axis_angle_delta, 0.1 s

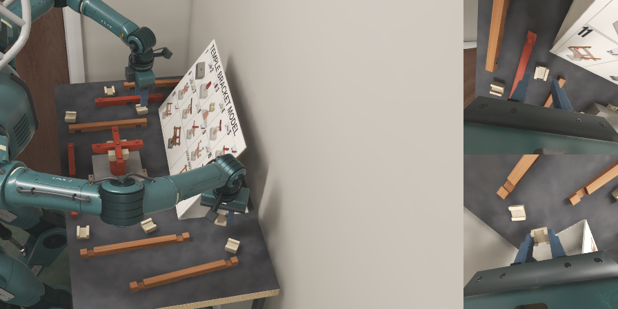R 586 -227 908, 4 10 -99, -92 40 0, 30. L 454 252 902, 0 0 -100, 15 -99 0, 42. Base. Camera 233 -1152 2200, 24 64 -73, 96 -24 11

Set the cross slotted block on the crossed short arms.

right position: -0.1 0.0 0.1; rotation: 0.00 0.00 1.00 0.8; gripper: 2.4
left position: 0.0 0.0 0.0
